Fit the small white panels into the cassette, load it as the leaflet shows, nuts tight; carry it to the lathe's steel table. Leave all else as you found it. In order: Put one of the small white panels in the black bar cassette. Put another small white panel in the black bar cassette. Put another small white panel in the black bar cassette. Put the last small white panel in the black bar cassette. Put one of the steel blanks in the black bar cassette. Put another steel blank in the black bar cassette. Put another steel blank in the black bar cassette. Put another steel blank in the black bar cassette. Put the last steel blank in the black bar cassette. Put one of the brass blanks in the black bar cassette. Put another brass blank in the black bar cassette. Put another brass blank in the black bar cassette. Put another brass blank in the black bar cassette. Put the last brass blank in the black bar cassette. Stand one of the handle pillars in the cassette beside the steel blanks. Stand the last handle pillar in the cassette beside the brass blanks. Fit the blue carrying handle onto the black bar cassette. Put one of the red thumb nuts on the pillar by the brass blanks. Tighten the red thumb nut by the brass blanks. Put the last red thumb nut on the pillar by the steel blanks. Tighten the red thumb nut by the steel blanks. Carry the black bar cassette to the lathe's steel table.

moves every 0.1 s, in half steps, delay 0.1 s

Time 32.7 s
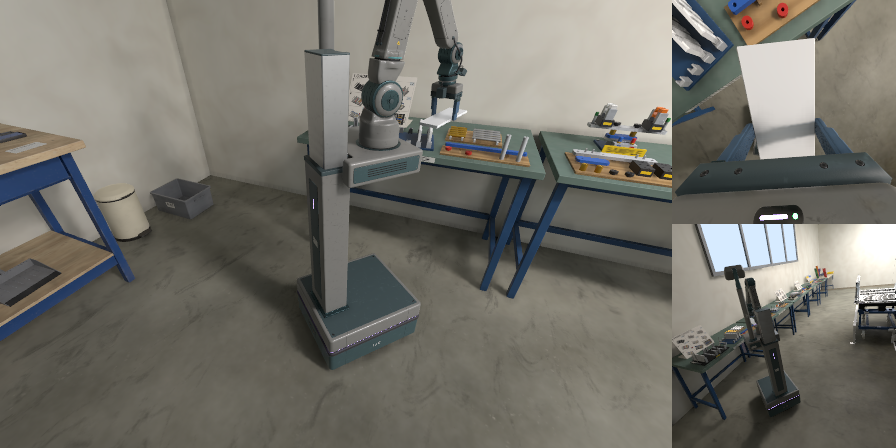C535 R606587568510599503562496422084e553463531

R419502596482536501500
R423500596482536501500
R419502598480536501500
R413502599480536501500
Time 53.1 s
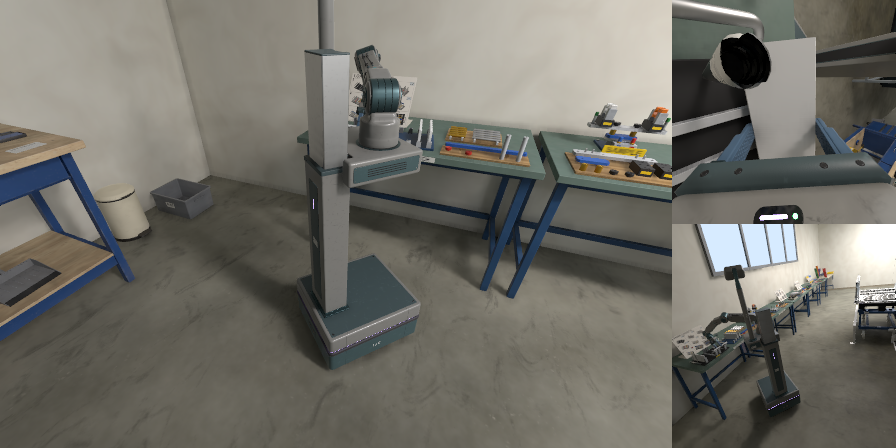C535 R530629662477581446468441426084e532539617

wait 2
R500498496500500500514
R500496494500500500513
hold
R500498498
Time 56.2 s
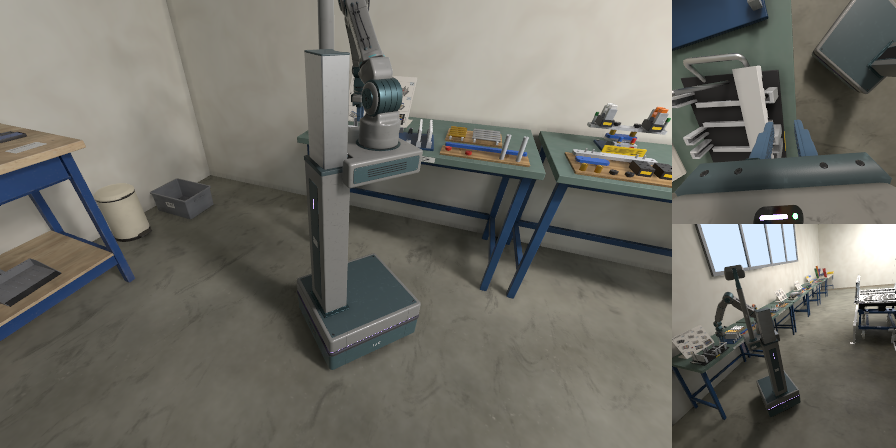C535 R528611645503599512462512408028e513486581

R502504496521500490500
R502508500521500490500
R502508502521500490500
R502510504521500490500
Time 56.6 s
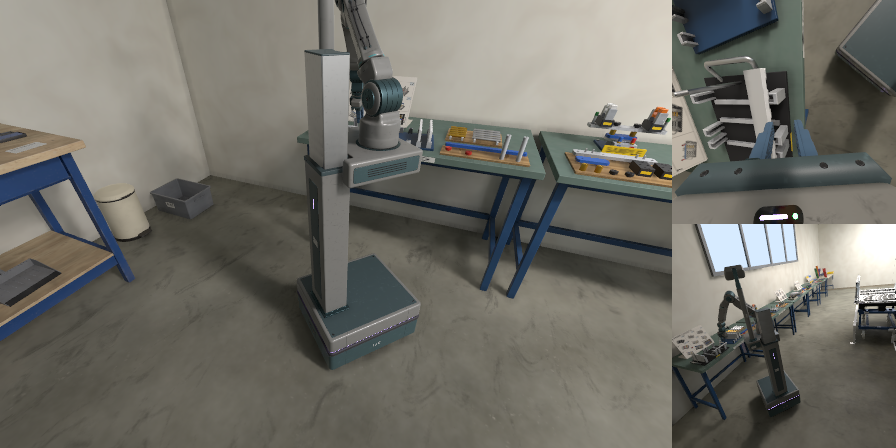C535 R528612644511595528463531412028e509484577

R504510506523500492500
R505512508523500492500
R505510508521500490500
R502512506521500490500
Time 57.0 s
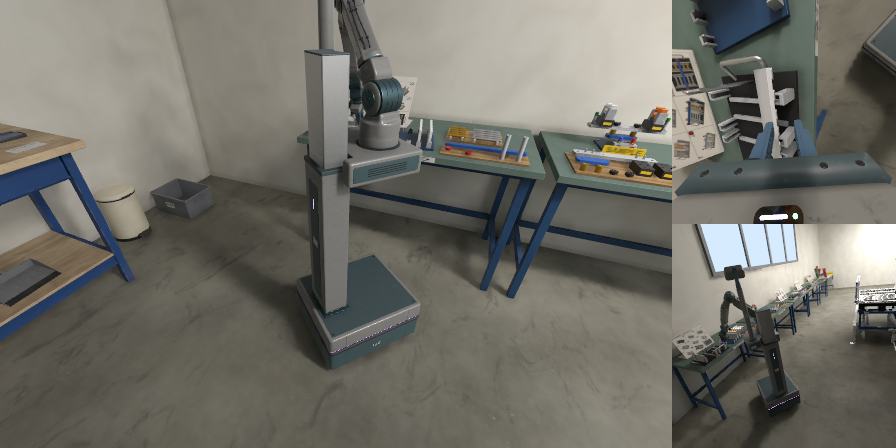C535 R529614645517588544466547419028e508485577

R502510506521500490500
R504510506521500490500
R502508506521500490500
R502508506523500492500
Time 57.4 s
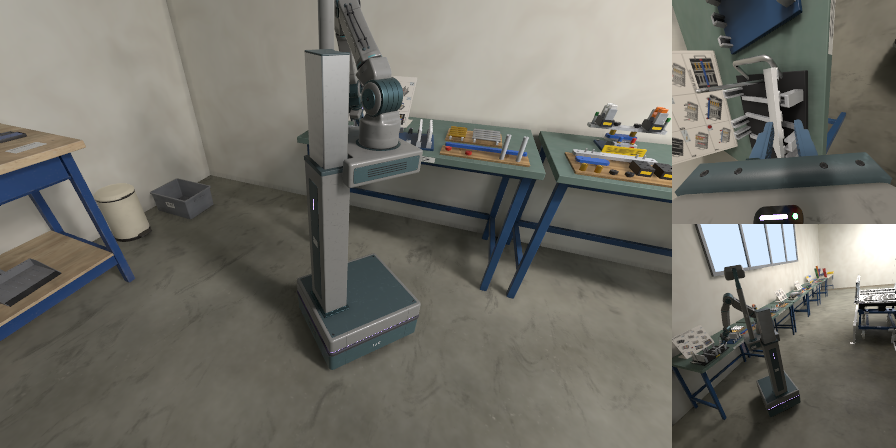C535 R530616647523579556470561427028e504489580

R502508506523500492500
R502508506521500490500
R500508506521500490500
R502508504520500493500
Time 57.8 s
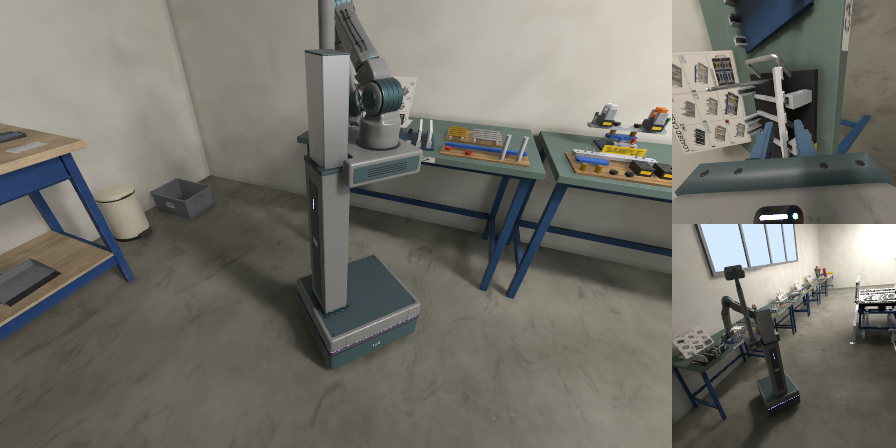C535 R530618648528567568474574438028e499494583

R502506502514500495500
hold
hold
hold
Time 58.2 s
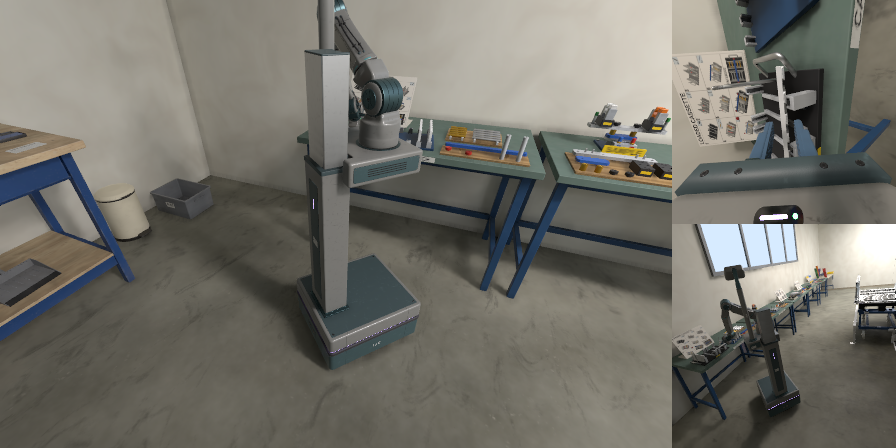C535 R530619649530559575477581445028e495500586

hold
R503508508502500500500
R505516514
R505518518502500500500e495524516
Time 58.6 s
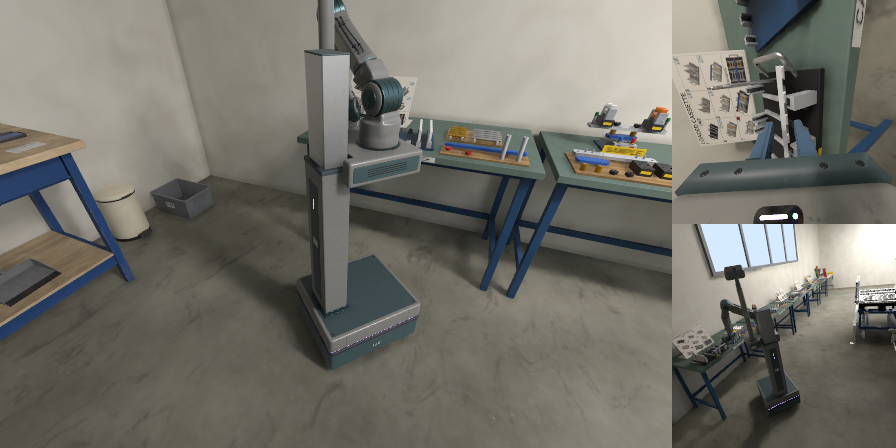C535 R531620650531558575477581446028e495500586

R505514520e497520514
R505512520502500500500e501518516
R510514521e505516518
R510516521e505518518
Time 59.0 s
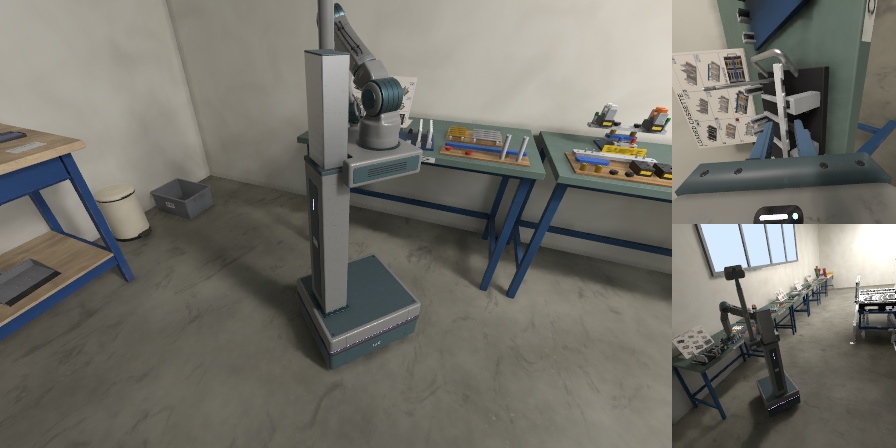C535 R532623654531558576477582447028e494505590

R510514521e505518516
R510514521e507516516
R511514519e507516516
R507510512e505510510
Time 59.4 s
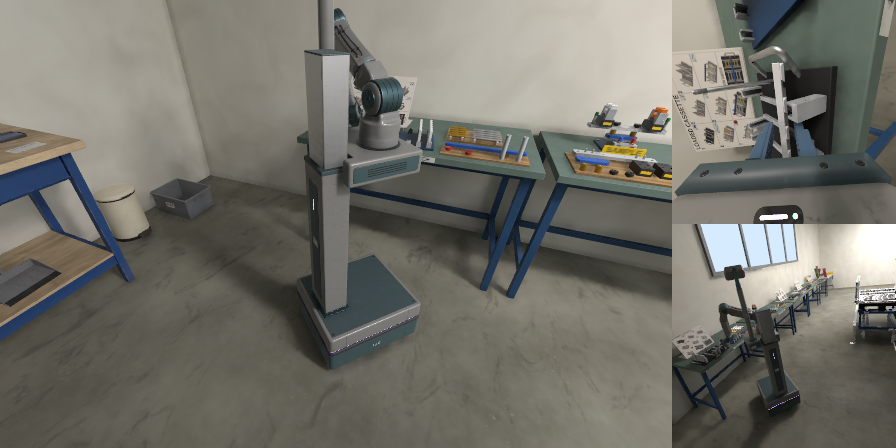C535 R534626658531558576477582447028e496508593

Re502502504
hold
hold
R500500500500500500472
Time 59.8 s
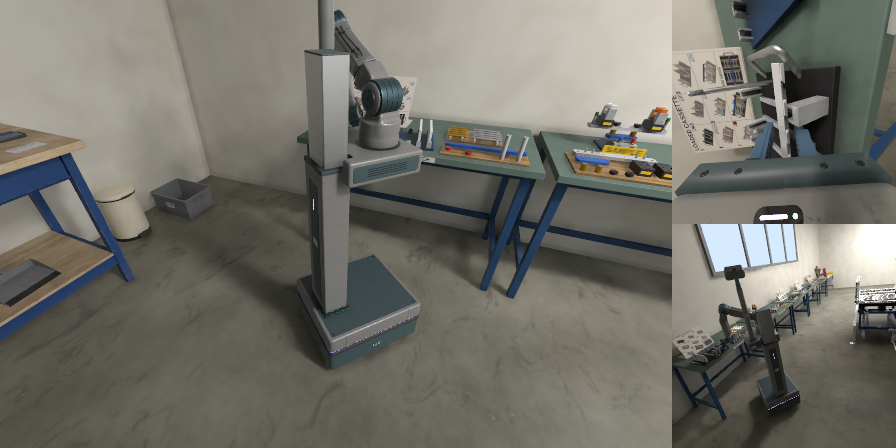C535 R535627659531558576477582447028e496510595

hold
hold
hold
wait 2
R502478502
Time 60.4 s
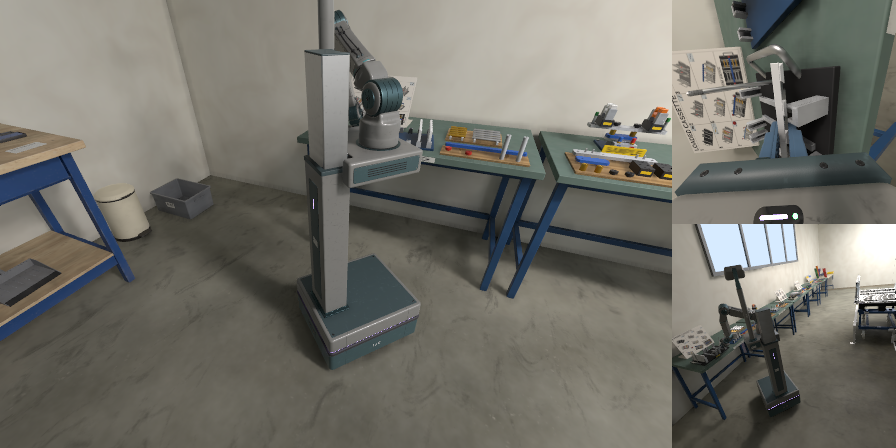C535 R535627660531558576477582447011e496510595

R502456502
R502444500e508452469
R500446496498500502500e507452465
R495450492490500505500
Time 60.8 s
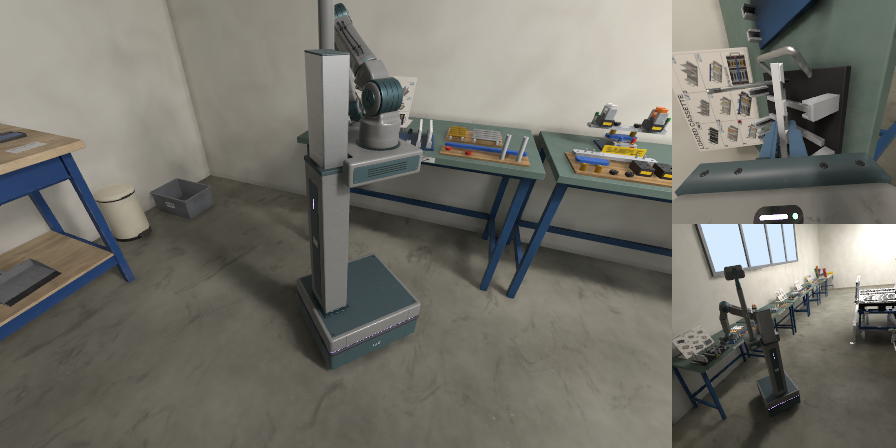C535 R535620660531558576477582447011e498503591

R495454488479500510500
R493454486469500512500
R493454484463500515500
R491454483461500517500
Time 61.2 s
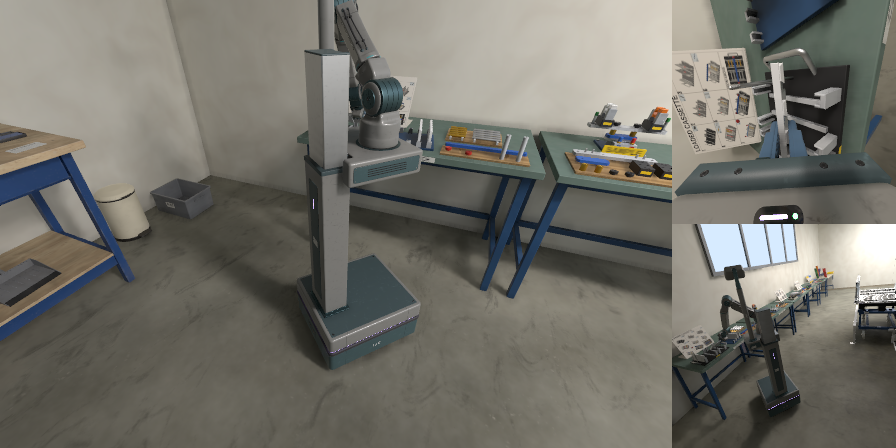C535 R534610658527570566473572436011e503490582

R493454484459500517500
R493454484459500517500
R491454485459500517500
R493452482459500517500
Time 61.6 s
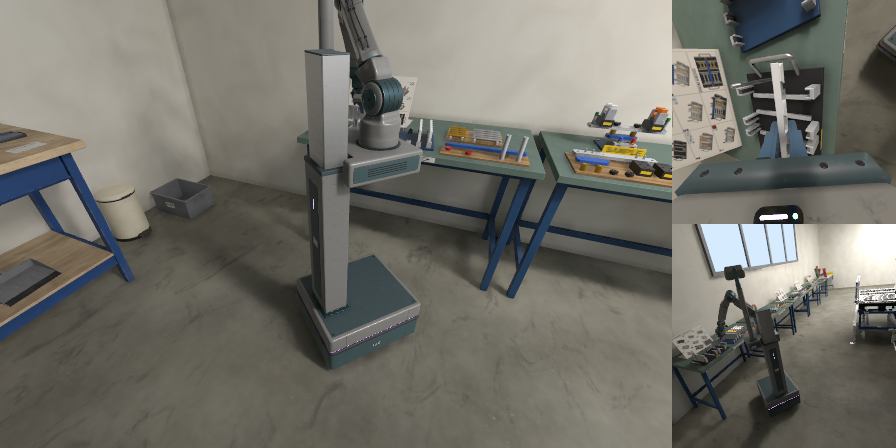C535 R532601654517589543465546418011e506482573

R495452482459500517500e524492502
R497452482463500515500
R497456484467500512500
R497466486473502510500
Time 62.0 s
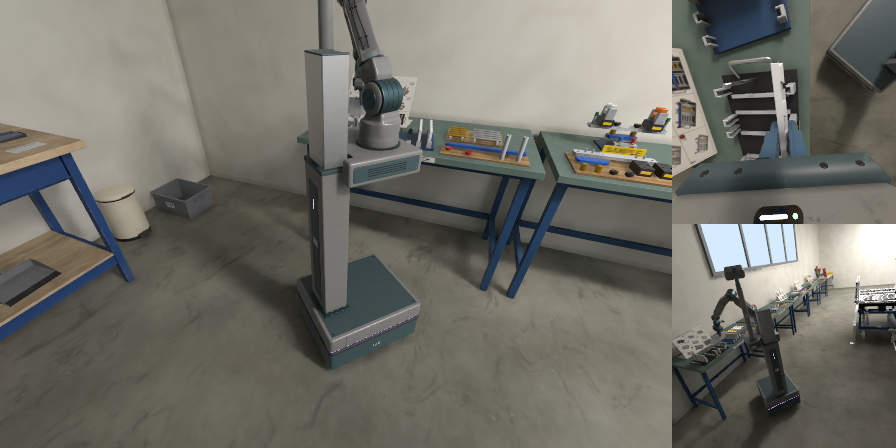C535 R531591650505599515462516409011e510480572

R499478492480502507500
R502490496490500505500
R500496498
hold
